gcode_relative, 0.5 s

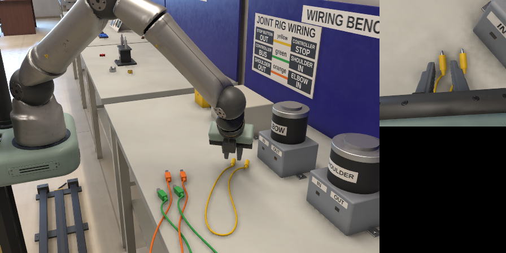R 541 -274 38, 28 41 -87, 83 -56 0, 25. Base. Camera 129 -1089 524, 30 86 -40, 94 -33 -1

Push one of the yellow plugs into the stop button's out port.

G91 G1 X1.0 Y2.5 Z-15.7
